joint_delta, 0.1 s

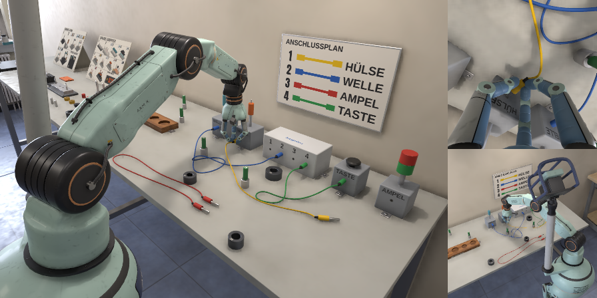R joints -37 54 56 -6 62 -81, 527 402 50, 5 2 -100, -51 86 -1, 7, tips 0 -14 147, 9 8 145, -2 8 143. Torso joints 280. Base. Camera 27 -573 574, 38 81 -46, 91 -42 0

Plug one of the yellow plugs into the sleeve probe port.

R499495511495483503518t500530481i471480474m523480477 B500500500
